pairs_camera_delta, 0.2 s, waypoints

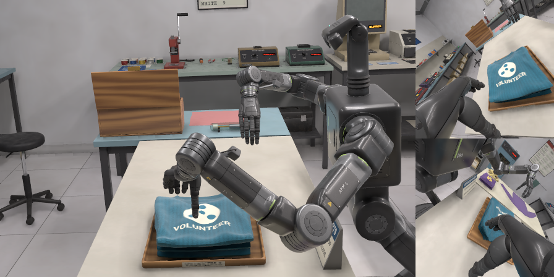R 168 -9 1872, 4 95 30, -5 30 -95, 96, tips 15 -12 123, 21 105 124, 4 106 125, -12 106 122, -28 104 102. L -50 160 1337, -1 89 45, 34 43 -84, 96, tips 15 12 123, 21 -104 125, 4 -106 125, -13 -107 122, -28 -104 102. Base. Camera 783, -4 -95 -30

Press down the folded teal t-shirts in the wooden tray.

done
